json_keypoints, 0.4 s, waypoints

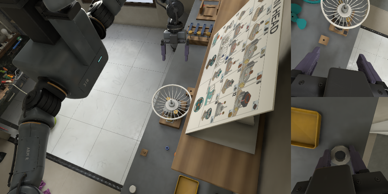R 559 -442 29, 24 9 -97, 35 -94 0, 47. L 413 191 215, 9 -49 -87, -98 -17 0, 94. Base. Camera 631 -364 907, -34 40 -85, 91 36 -20
{"right": {"points": [529.7, -452.7, 144.6, 547.4, -410.2, 28.8, 570.7, -473.5, 28.7]}, "left": {"points": [402.4, 249.8, 319.3, 357.1, 180.8, 215.3, 469.0, 200.6, 215.6]}, "base": [0.0, 0.0, 0.000]}

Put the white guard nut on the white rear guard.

{"right": {"points": [500.3, -339.5, 211.5, 517.4, -301.5, 95.4, 540.2, -354.3, 95.7]}, "left": {"points": [402.4, 249.6, 319.3, 357.2, 180.6, 215.3, 469.1, 200.3, 215.6]}}
